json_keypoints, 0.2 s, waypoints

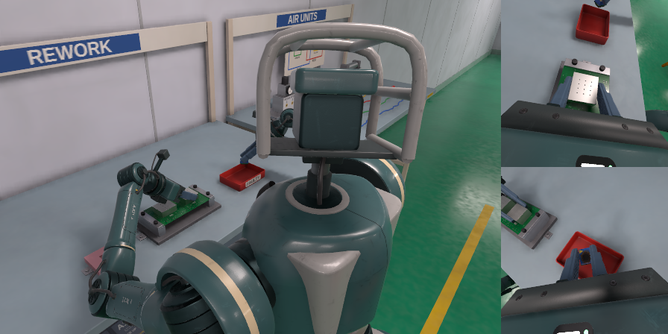R 538 -353 90, 52 51 -68, 71 -70 1, 21. L 534 -99 61, 4 -78 -63, -100 -5 0, 46. Base. Camera -220 422 655, 60 -64 -49, -72 -69 1
{"right": {"points": [475.9, -414.3, 172.2, 523.5, -338.3, 89.9, 552.4, -367.0, 90.3]}, "left": {"points": [529.8, -5.2, 136.0, 501.4, -100.2, 60.9, 567.0, -97.2, 61.0]}, "base": [0.0, 0.0, 0.000]}

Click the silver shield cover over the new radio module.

{"right": {"points": [476.3, -414.5, 172.6, 531.2, -345.7, 90.4, 545.4, -359.8, 90.6]}, "left": {"points": [530.4, -6.4, 140.5, 506.4, -100.1, 64.2, 562.1, -97.6, 64.0]}, "base": [-0.2, 0.2, 0.000]}
